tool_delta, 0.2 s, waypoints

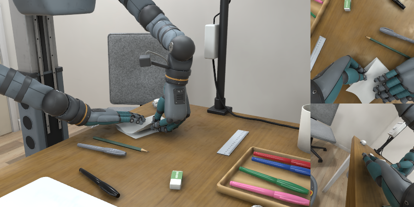R -126 384 860, 25 95 20, 74 -32 59, 30, tips 55 104 74, 27 145 96, 4 154 101, -17 144 97, -40 123 85. L -3 326 838, -45 71 54, -32 -69 65, 0, tips 15 -41 126, 23 -52 126, 4 -51 128, -13 -47 122, -27 -49 110. Camera 1085, 0 30 95, 100 2 0

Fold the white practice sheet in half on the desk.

R501499503500500500499t501500500i500501498m501499501l501501500 L500499502499500500500t501478493i498511496m500508496r500500500l500500500
